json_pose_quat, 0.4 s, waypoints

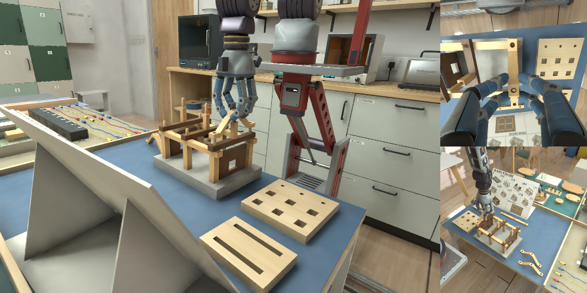R 598 73 203, 0 1 -100, 4 100 1, 11, tips 18 -14 146, 18 14 146, -18 14 146, -18 -13 146. Base. Camera 1093 470 356, -70 -62 -36, -67 74 3
{"arm": {"position": [0.598, 0.073, 0.203], "rotation": [0.002, -0.019, -1.000, -0.005], "gripper": 0.011, "thumb": [0.018, -0.014, 0.146], "index": [0.018, 0.014, 0.146], "middle": [-0.018, 0.014, 0.146], "ring": [-0.018, -0.013, 0.146]}, "base": [0.000, 0.000, 0.000]}

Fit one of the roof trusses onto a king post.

{"arm": {"position": [0.598, 0.074, 0.199], "rotation": [0.004, -0.019, -1.000, -0.002], "gripper": 0.000, "thumb": [0.018, 0.012, 0.132], "index": [0.018, -0.023, 0.124], "middle": [-0.018, -0.021, 0.125], "ring": [-0.018, 0.022, 0.125]}, "base": [0.000, 0.001, 0.000]}
